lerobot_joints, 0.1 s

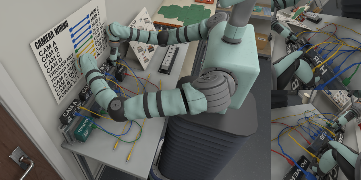R joints 60 18 -23 63 101 -124 -11, 540 -103 138, -7 -29 -95, 0 96 -29, 0, tips 15 31 89, 16 47 91, 6 37 53. L joints 65 33 -49 68 115 -103 -16, 531 121 136, -6 29 -95, 0 96 29, 0, tips 16 -31 90, 16 -46 91, 5 -37 53. Torso joints 330. Base. Camera 129 688 829, 24 -65 -72, -94 -35 0
{"right_j1.pos": 59.5, "right_j2.pos": 17.8, "right_j3.pos": -23.4, "right_j4.pos": 62.8, "right_j5.pos": 100.9, "right_j6.pos": -123.8, "right_j7.pos": -10.6, "right_grip.pos": 0, "right_thumb_x.pos": 15.5, "right_thumb_y.pos": 31.3, "right_thumb_z.pos": 89.3, "right_index_x.pos": 15.8, "right_index_y.pos": 46.9, "right_index_z.pos": 90.6, "right_middle_x.pos": 5.6, "right_middle_y.pos": 37.4, "right_middle_z.pos": 53.0, "left_j1.pos": 65.4, "left_j2.pos": 33.1, "left_j3.pos": -48.6, "left_j4.pos": 68.3, "left_j5.pos": 114.5, "left_j6.pos": -103.0, "left_j7.pos": -15.6, "left_grip.pos": 0, "left_thumb_x.pos": 15.5, "left_thumb_y.pos": -30.6, "left_thumb_z.pos": 89.6, "left_index_x.pos": 15.9, "left_index_y.pos": -46.1, "left_index_z.pos": 90.8, "left_middle_x.pos": 5.1, "left_middle_y.pos": -37.4, "left_middle_z.pos": 53.1, "t1.pos": 330.4, "forward.pos": 0.0, "left.pos": 0.0, "turn_left.pos": 0.0}

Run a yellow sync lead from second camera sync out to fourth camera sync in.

{"right_j1.pos": 59.6, "right_j2.pos": 17.8, "right_j3.pos": -23.4, "right_j4.pos": 62.7, "right_j5.pos": 100.8, "right_j6.pos": -123.8, "right_j7.pos": -10.7, "right_grip.pos": 0, "right_thumb_x.pos": 17.8, "right_thumb_y.pos": 47.2, "right_thumb_z.pos": 80.6, "right_index_x.pos": 19.7, "right_index_y.pos": 30.1, "right_index_z.pos": 76.7, "right_middle_x.pos": 5.6, "right_middle_y.pos": 37.5, "right_middle_z.pos": 53.0, "left_j1.pos": 65.3, "left_j2.pos": 33.1, "left_j3.pos": -48.6, "left_j4.pos": 68.4, "left_j5.pos": 114.5, "left_j6.pos": -103.0, "left_j7.pos": -15.6, "left_grip.pos": 0, "left_thumb_x.pos": 17.5, "left_thumb_y.pos": -46.9, "left_thumb_z.pos": 81.4, "left_index_x.pos": 19.9, "left_index_y.pos": -28.4, "left_index_z.pos": 75.8, "left_middle_x.pos": 5.1, "left_middle_y.pos": -37.4, "left_middle_z.pos": 53.1, "t1.pos": 330.4, "forward.pos": 0.0, "left.pos": 0.0, "turn_left.pos": 0.0}
